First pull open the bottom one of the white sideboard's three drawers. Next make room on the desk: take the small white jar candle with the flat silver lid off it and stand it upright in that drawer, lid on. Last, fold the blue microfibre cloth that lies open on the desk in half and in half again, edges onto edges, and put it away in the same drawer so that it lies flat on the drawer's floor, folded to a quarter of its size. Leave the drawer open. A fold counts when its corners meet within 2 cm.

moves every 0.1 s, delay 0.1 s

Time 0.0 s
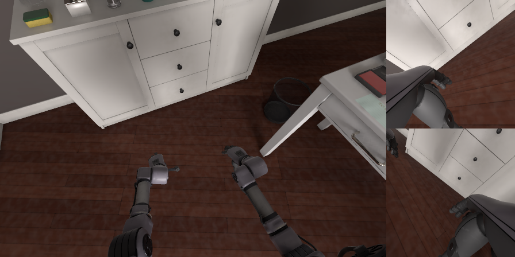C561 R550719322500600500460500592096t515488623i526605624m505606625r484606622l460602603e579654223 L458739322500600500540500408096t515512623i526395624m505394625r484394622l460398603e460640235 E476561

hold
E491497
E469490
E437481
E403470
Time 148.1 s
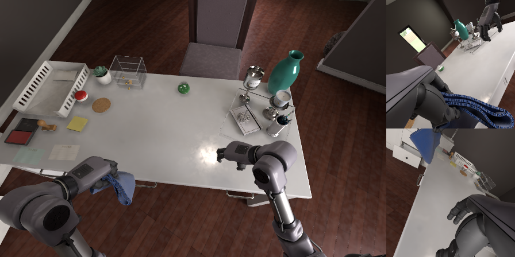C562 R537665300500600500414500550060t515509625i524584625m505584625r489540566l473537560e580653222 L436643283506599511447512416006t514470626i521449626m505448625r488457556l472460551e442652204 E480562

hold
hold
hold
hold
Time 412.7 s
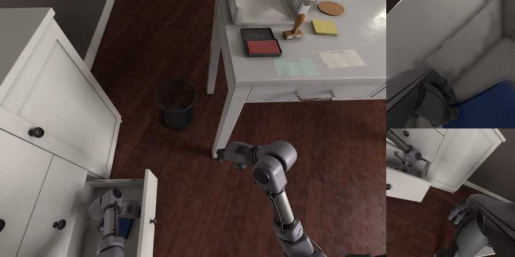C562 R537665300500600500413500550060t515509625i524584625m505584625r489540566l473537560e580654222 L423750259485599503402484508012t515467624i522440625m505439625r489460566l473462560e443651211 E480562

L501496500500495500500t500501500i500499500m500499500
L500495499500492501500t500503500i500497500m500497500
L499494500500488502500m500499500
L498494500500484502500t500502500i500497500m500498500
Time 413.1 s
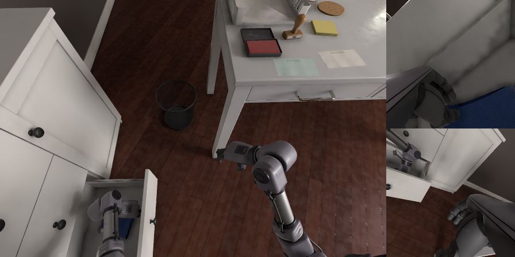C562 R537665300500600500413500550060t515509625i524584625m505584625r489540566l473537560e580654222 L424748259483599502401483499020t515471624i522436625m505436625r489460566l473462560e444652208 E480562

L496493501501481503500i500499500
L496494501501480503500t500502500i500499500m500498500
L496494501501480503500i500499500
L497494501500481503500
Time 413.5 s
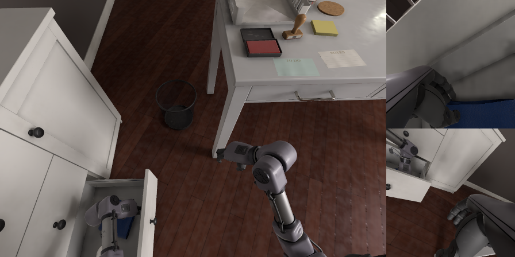C562 R537665300500600500413500550060t515509625i524584625m505584625r489540566l473537560e580653222 L422745259480598497406480472023t514472624i522434625m505434625r489460566l473462560e446653200 E480562

L497494501500483503500
L498496501501486502500
L499497501501491502500
hold
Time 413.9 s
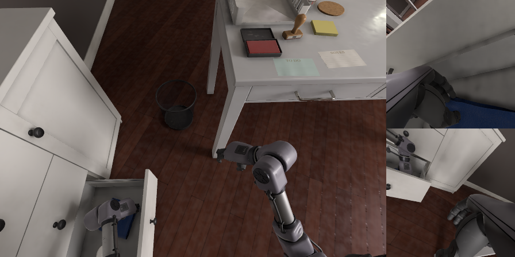C562 R537665300500600500413500550060t515509625i524584625m505584625r489540566l473537560e580653222 L421743260477597493416477452025t514473624i522433625m505433625r489460566l473462560e447654194 E480562

L500499501500499500500
hold
L499500500500500500500
Lt501501500i500499500m500499500
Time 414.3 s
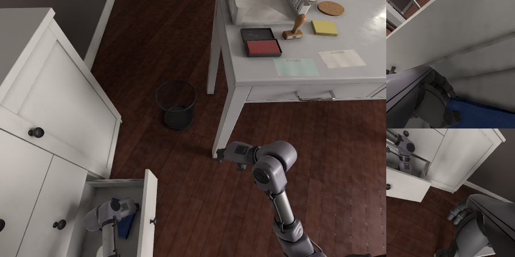C562 R537665300500600500413500550060t515509625i524584625m505584625r489540566l473537560e580654222 L421743260477597492417476450025t514473624i522433625m505433625r489460566l473462560e448654194 E480562

L501501500501498499500
L503501501502495498500i500499500m500499500
L505502503503490496500t500502500i500498500m500498500
L507503504504487494500
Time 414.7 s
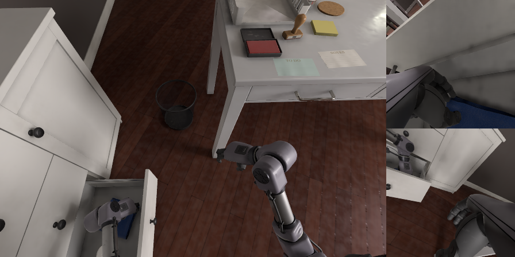C562 R537665300500600500413500550060t515509625i524584625m505584625r489540566l473537560e580654222 L421743260479598493419479446027t515474624i522432625m505432625r489460566l473462560e448654193 E480562

L508504504504485494500t500502500i500498500m500498500
L508504504505484493500
L508503504505484493500t500502500i500498500m500498500
L508503504505483493500m500499500
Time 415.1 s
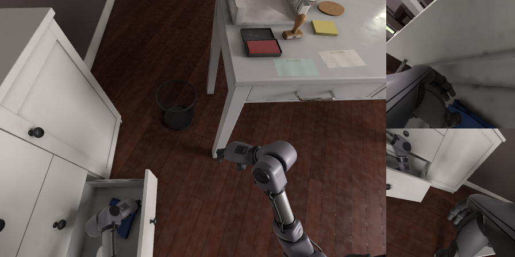C562 R537665300500600500413500550060t515509625i524584625m505584625r489540566l473537560e580654222 L425745262488599495429488430031t515476624i523430625m505430625r489460566l473462560e448655190 E480562

L508504504505484493500t500502500m500498500
L509506505506485493500i500499500m500499500
L508509504505488495500
L507512504504491497500
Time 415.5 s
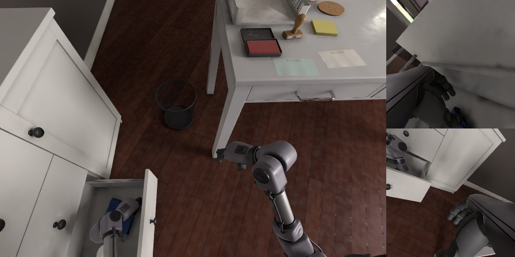C562 R537665300500600500413500550060t515509625i524584625m505584625r489540566l473537560e580654222 L428746264499600501446500416034t515478624i523429625m505428625r489460566l473462560e449655187 E480562

L505514504502494498500
L503514504
L500511504501499499500
L499507504
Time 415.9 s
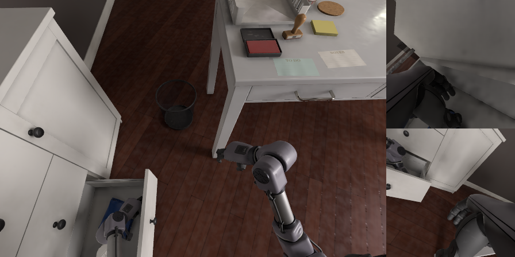C562 R537665300500600500413500550060t515509625i524584625m505584625r489540566l473537560e580654222 L431752266502600504455505411035t515478624i523428625m505428625r489460566l473462560e449655189 E480562

L498506502
L498504502
L498503502
hold
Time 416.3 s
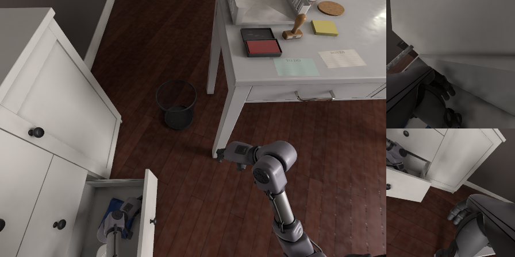C562 R537665300500600500413500550060t515509625i524584625m505584625r489540566l473537560e580654222 L430755267503600505455506411035t515478624i523428625m505428625r489460566l473462560e448654193 E480562

hold
L500500500
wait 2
L499500501
L499500503
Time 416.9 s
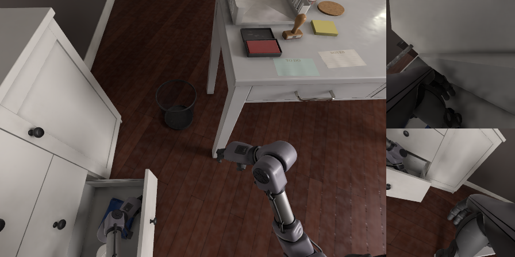C562 R537665300500600500413500550060t515509625i524584625m505584625r489540566l473537560e580654222 L430755267503600505455506411035t515478624i523428625m505428625r489460566l473462560e447654194 E480562

L498499504
L499499505
L500500505
L501500506
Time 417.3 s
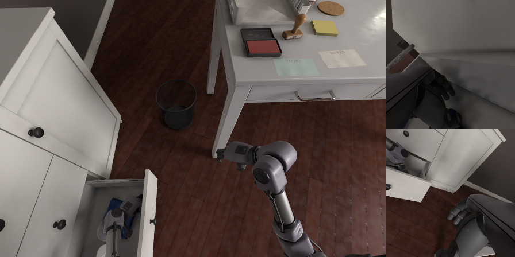C562 R537665300500600500413500550060t515509625i524584625m505584625r489540566l473537560e580654222 L429755269503600505455506411035t515478624i523428625m505428625r489460566l473462560e447654195 E480562

L502500506
L502499507
L502499507
L502499506
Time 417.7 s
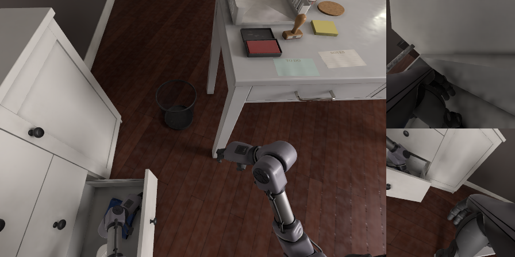C562 R537665300500600500413500550060t515509625i524584625m505584625r489540566l473537560e580654222 L430755271503600505455506411035t515478624i523428625m505428625r489460566l473462560e447654197 E480562

L502500504
L501500502
hold
L500499500
hold
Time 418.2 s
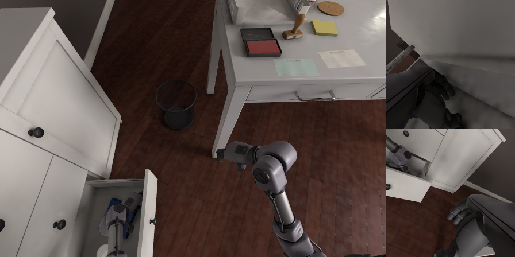C562 R537665300500600500413500550060t515509625i524584625m505584625r489540566l473537560e580654222 L431755273503600505455506411035t515478624i523428625m505428625r489460566l473462560e447654199 E480562

hold
L501500500
L502500499
L503498498500501499500
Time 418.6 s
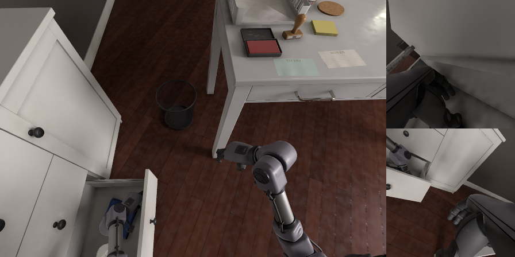C562 R537665300500600500413500550060t515509625i524584625m505584625r489540566l473537560e580654222 L431754273503600505455506411035t515478624i523428625m505428625r489460566l473462560e448654199 E480562

L503497498
L502494497501502499500
L502491496500502499500
L501487495499503500500
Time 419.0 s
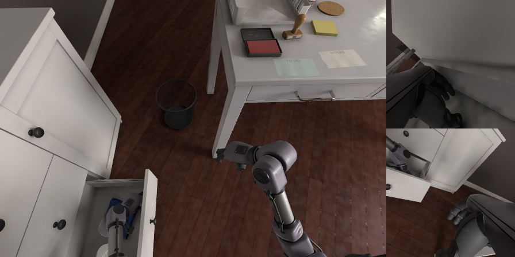C562 R537665300500600500413500550060t515509625i524584625m505584625r489540566l473537560e580654222 L432752272504600505453507412035t515478624i523428625m505428625r489460566l473462560e448654197 E480562

L500485494499503501500
L495485493498504502500
L491487492497505504500
L486489492497506505500
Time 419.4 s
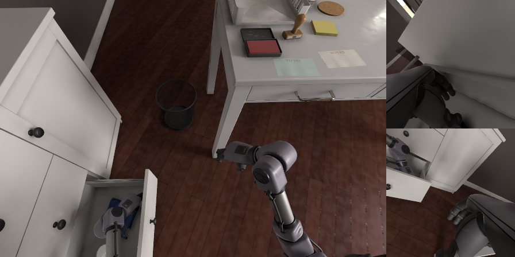C562 R537665300500600500413500550060t515509625i524584625m505584625r489540566l473537560e580654222 L431746269502600503449503414035t515478624i523428625m505428625r489460566l473462560e449655191 E480562

L484491492497507506500
L483491491496507506500
L483491491496507506500
L484492492496507506500
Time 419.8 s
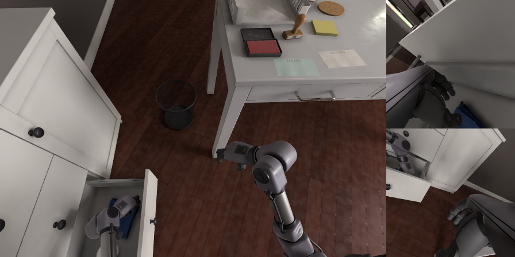C562 R537665300500600500413500550060t515509625i524584625m505584625r489540566l473537560e580654222 L424742265494600498441495419035t515478624i523428625m505428625r489460566l473462560e447655188 E480562

L486493492497507506500
L489494494498505504500
L493496496498503502500
L496498498
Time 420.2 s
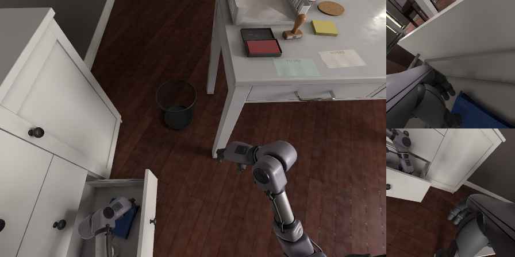C562 R537665300500600500413500550060t515509625i524584625m505584625r489540566l473537560e580654222 L418740262487599495435488425035t515478624i523428625m505428625r489460566l473462560e445654187 E480562

hold
hold
hold
L500500500500500501500
Lt500498500i500502500m500502500
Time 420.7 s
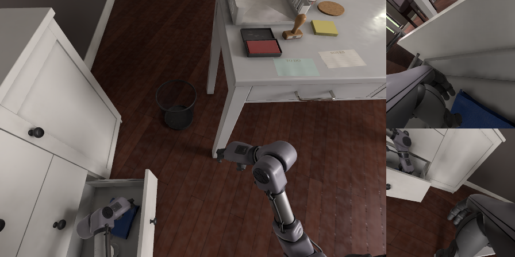C562 R537665300500600500413500550060t515509625i524584625m505584625r489540566l473537560e580654222 L418739262486599494435487425035t515478624i523428625m505428625r489460566l473462560e445654187 E480562

L498500497499501501500t500496500
L495501494497503502500t501490498i500505499m500505499r500500498l500500498
L491502489495506504500t500498500i500503500m500502500r500500501l500500501
L488503485494509505500t500498500m500501500r500500501l500500501
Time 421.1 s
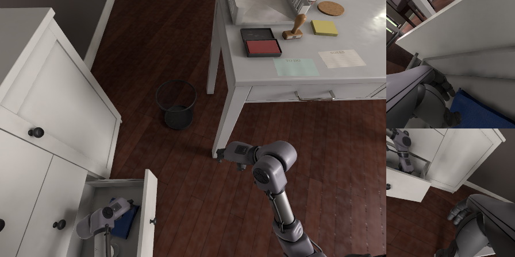C562 R537665300500600500413500550060t515509625i524584625m505584625r489540566l473537560e580654222 L416739261484598493434484427028t515474624i522431625m505431625r489460565l473462559e445654187 E480562

L485504483493510506500t500490498i500505499m500505499r500500499l500500499
L484504481492511506500t499500500i500502500m500503500r500501500l500500499
L484504481491511507500t500499500i500504500m500504500r500501500l500500501
L485504481491511507500t500501502m500503501r500500501l500500501
